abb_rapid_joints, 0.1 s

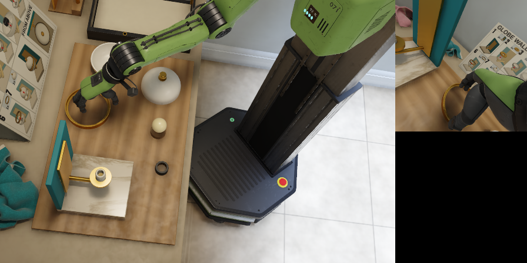R joints 15 12 84 -70 25, 551 -273 101, -8 6 -99, 90 -42 -10, 77, tips 15 0 124, 24 93 125, 7 93 126, -10 40 66. Torso joints 883. Base. Camera 850 295 1357, -35 -24 -90, -79 59 15
MoveAbsJ [14.5,12.2,83.8,-69.7,25.4], vmax, fine, tool0;
g_MoveTo 77.4;
Set_thumb [15.1,0.5,124.4];
Set_index [24.1,92.8,125.4];
Set_middle [6.7,93.1,125.5];
Set_ring [-10.1,40.1,65.7];
Set_torso [882.7];
Set_base [0.0,0.0,0.0];

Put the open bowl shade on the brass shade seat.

MoveAbsJ [8.8,17.5,88.7,-70.9,35.2], vmax, fine, tool0;
g_MoveTo 77.6;
Set_thumb [15.2,0.3,124.4];
Set_index [24.1,92.5,125.4];
Set_middle [6.6,93.3,125.6];
Set_ring [-10.1,40.1,65.8];
Set_base [0.2,0.0,0.0];
